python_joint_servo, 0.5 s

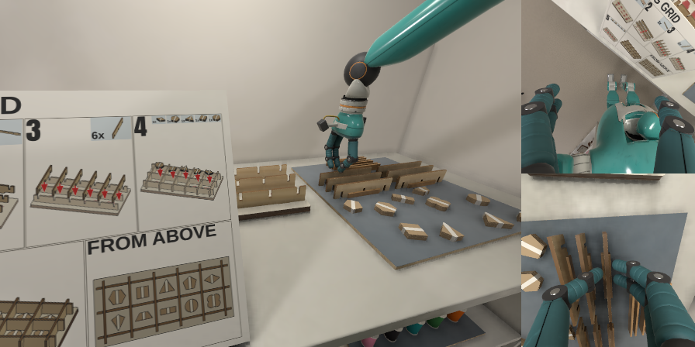R joints 84 107 -106 100 100 -51 38, 352 -567 68, 6 -4 -100, 85 -51 8, 13, tips 0 -16 145, 12 14 147, -12 15 147. L joints 118 65 -52 107 -54 115 -8, 338 154 454, 0 0 -100, 0 -100 0, 126, tips 0 75 145, 12 -74 147, -12 -74 147. Torso joints 466. Base. Head -46 25. Camera 172 -66 268, 63 -65 -42, -72 -70 0
right.servo_j([1.465, 1.865, -1.841, 1.749, 1.740, -0.883, 0.663])
right.gripper.move(0.013)
right.move_thumb(0.000, -0.016, 0.145)
right.move_index(0.012, 0.014, 0.147)
right.move_middle(-0.012, 0.015, 0.147)
left.servo_j([2.065, 1.134, -0.909, 1.871, -0.943, 2.009, -0.147])
left.gripper.move(0.126)
left.move_thumb(0.000, 0.075, 0.145)
left.move_index(0.012, -0.074, 0.147)
left.move_middle(-0.012, -0.074, 0.147)
torso.move(0.466)
base.move(0.000, 0.000, 0.000)
head.move(-0.798, 0.438)

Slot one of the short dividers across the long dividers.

right.servo_j([1.449, 1.853, -1.848, 1.742, 1.738, -0.858, 0.657])
right.gripper.move(0.012)
right.move_index(0.012, 0.015, 0.147)
right.move_middle(-0.012, 0.014, 0.147)
head.move(-0.797, 0.437)
